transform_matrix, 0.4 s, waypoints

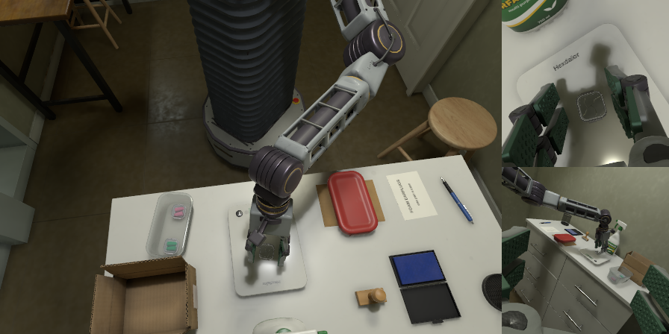R 413 -120 318, 14 99 -9, 99 -13 9, 112. L 705 591 69, 37 21 -91, 50 -87 0, 53. Camera 821 656 735, -35 -30 -89, -61 79 -3
right matrix: -0.078 0.987 0.138 0.413 0.101 -0.130 0.986 -0.120 0.992 0.091 -0.090 0.318; gripper: 0.112
left matrix: 0.786 0.498 0.366 0.705 0.450 -0.867 0.212 0.591 0.423 -0.002 -0.906 0.069; gripper: 0.053

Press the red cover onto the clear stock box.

right matrix: -0.080 0.987 0.138 0.413 0.100 -0.130 0.986 -0.120 0.992 0.092 -0.089 0.318
left matrix: 0.776 0.508 0.373 0.663 0.456 -0.861 0.224 0.601 0.435 -0.004 -0.900 0.126; gripper: 0.060
